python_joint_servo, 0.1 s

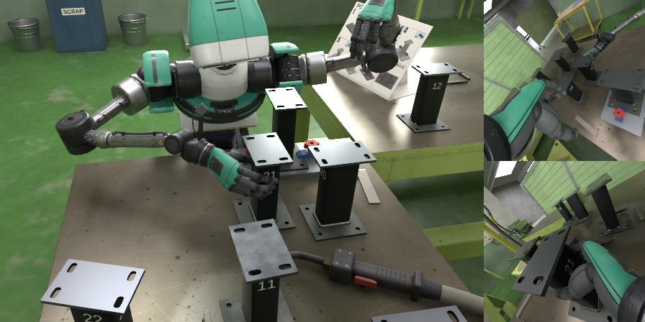R joints 105 51 -71 113 70 -26 94, 639 29 138, -5 95 -30, 100 3 -4, 69, tips 7 6 124, 20 90 127, 4 91 125, -12 91 121, -29 93 108. L joints 156 72 -63 95 117 -104 0, 468 311 354, 8 -6 -100, -76 64 -10, 77, tips 15 -1 124, 24 -92 125, 6 -93 125, -10 -40 66, -21 -39 60. Torso joints 5. Base. Camera 1451 -189 722, -82 16 -55, 19 98 0
right.servo_j([1.835, 0.890, -1.235, 1.977, 1.229, -0.452, 1.649])
right.gripper.move(0.069)
right.move_thumb(0.007, 0.006, 0.124)
right.move_index(0.020, 0.090, 0.127)
right.move_middle(0.004, 0.091, 0.125)
right.move_ring(-0.012, 0.091, 0.121)
right.move_little(-0.029, 0.093, 0.108)
left.servo_j([2.723, 1.262, -1.099, 1.662, 2.044, -1.822, 0.005])
left.gripper.move(0.077)
left.move_thumb(0.015, -0.001, 0.124)
left.move_index(0.024, -0.092, 0.125)
left.move_middle(0.006, -0.093, 0.125)
left.move_ring(-0.010, -0.040, 0.066)
left.move_little(-0.021, -0.039, 0.060)
torso.move(0.005)
base.move(0.000, 0.000, 0.000)

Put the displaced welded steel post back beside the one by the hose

right.servo_j([1.831, 0.891, -1.235, 1.978, 1.224, -0.451, 1.648])
right.gripper.move(0.055)
right.move_thumb(0.018, 0.049, 0.115)
right.move_index(0.021, 0.077, 0.128)
right.move_middle(0.004, 0.080, 0.124)
right.move_ring(-0.012, 0.086, 0.122)
right.move_little(-0.027, 0.090, 0.108)
left.servo_j([2.722, 1.266, -1.098, 1.667, 2.046, -1.821, 0.006])
left.move_little(-0.021, -0.039, 0.059)
torso.move(0.006)
